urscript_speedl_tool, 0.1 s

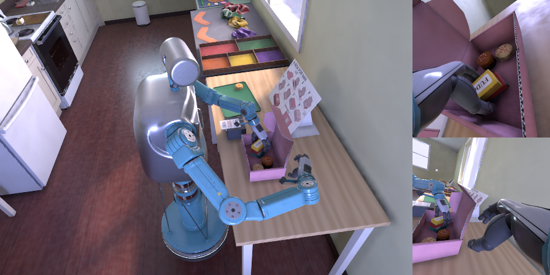R 289 949 753, -19 79 59, 53 -42 74, 57, tips 15 11 124, 21 82 126, 4 83 125. L 192 1125 1055, 0 100 0, -67 0 74, 61, tips 15 -9 124, 21 -85 125, 4 -85 126. Base. Camera 1166, -6 70 71, 100 9 0

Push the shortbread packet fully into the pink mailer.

speedl(in_tool([0.000, 0.000, 0.000, 0.00, 0.00, 0.00]), a=5) # right
rq_move(104) # right
set_thumb([0.000, 0.000, 0.000]) # right
set_index([0.000, 0.000, 0.000]) # right
set_middle([0.000, 0.000, 0.000]) # right
speedl(in_tool([0.000, 0.000, 0.000, 0.00, 0.00, 0.00]), a=5) # left
rq_move(119) # left
set_thumb([0.000, -0.030, 0.000]) # left
set_index([0.000, 0.020, 0.000]) # left
set_middle([0.000, 0.020, 0.000]) # left
set_base([0.000, 0.000, 0.00])
